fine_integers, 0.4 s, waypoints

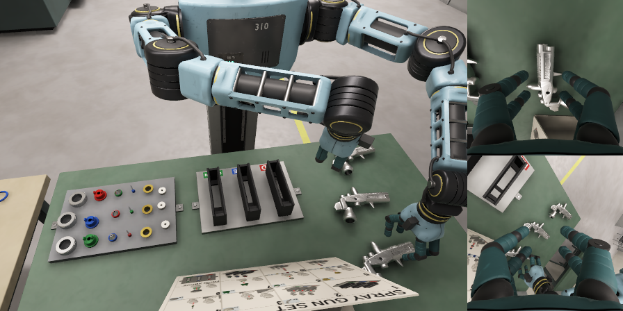R 426 157 270, -36 35 -87, -61 61 50, 46, tips 19 -31 131, 19 31 131, -19 31 131, -19 -31 131. L 586 330 59, 8 0 -100, 99 11 8, 49, tips 19 33 131, 19 -33 131, -19 -33 131, -19 33 131. Base. Camera 783 -140 715, -63 11 -77, 16 99 1
42602,15651,27030,10924,-26349,-7033,4581,1858,-3126,13119,1857,3074,13138,-1857,3074,13138,-1857,-3074,13137,58551,33007,5873,20515,22971,866,4926,1857,3290,13129,1857,-3256,13133,-1857,-3255,13133,-1857,3262,13131,0,0,0

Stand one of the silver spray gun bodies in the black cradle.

42632,15651,27021,10922,-26347,-7035,4602,1858,-3149,13121,1857,3095,13152,-1857,3094,13152,-1857,-3096,13151,58856,32879,668,20408,23048,987,4962,1857,3223,13121,1857,-3292,13137,-1857,-3290,13137,-1857,3298,13135,-6,-6,-1
